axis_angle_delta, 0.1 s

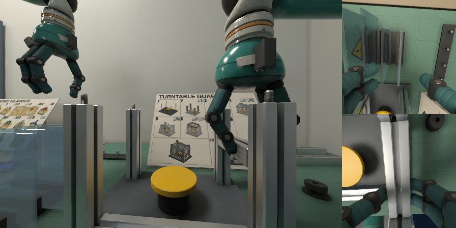R 375 -88 127, 1 0 -100, 0 -100 0, 24, tips 0 -21 145, 12 20 147, -12 20 146. L 448 315 236, 0 0 -100, 100 1 0, 56, tips 0 37 145, 12 -35 146, -12 -36 147. Base. Head 6 0. Camera 191 9 175, 100 10 0, 10 -100 0

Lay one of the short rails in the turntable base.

right position: 0.0 0.0 -0.6; gripper: 0.9; thumb: 0.0 2.5 -1.1; index: 0.0 -2.1 -0.8; middle: 0.0 -1.9 -0.7
left position: 0.0 0.0 0.0; rotation: -0.78 -0.20 0.59 0.1; gripper: 5.6; thumb: 0.0 0.0 0.0; index: 0.0 0.0 0.0; middle: 0.0 0.1 0.0
base: 0.0 0.0 0.0
